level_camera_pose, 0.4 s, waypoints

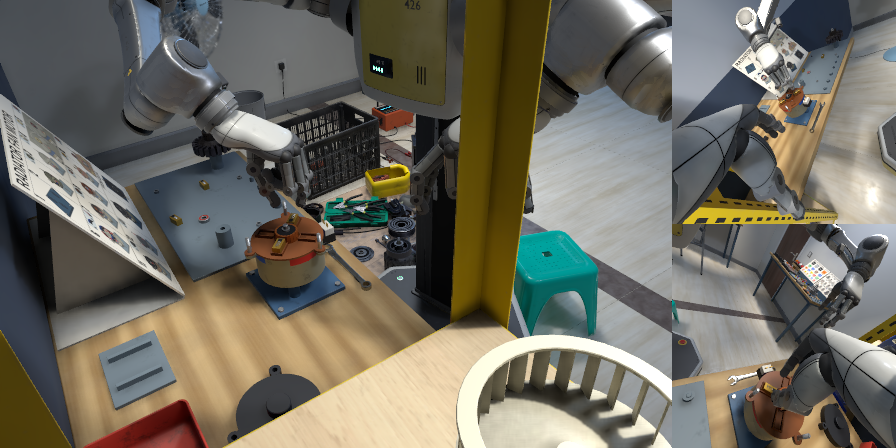R -109 419 691, 8 100 -3, 95 -9 -29, 12, tips 15 31 134, 16 71 136, 7 47 80, -11 43 71. L 139 366 566, 0 100 0, 99 0 -15, 104, tips 9 10 133, 26 -112 134, 7 -112 135, -11 -43 71. Base. Camera 553, -5 56 82, 100 8 0
R473605423508600497595491471012t500500500i500500500m500500500r500500500 L535591392500600500599500485104t500500500i500500500m500500500r500500500 B500500500

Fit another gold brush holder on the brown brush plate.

R451602452509600501599491505012t500501500i501500499 L535591392500600500599500485103t500500501m500499500
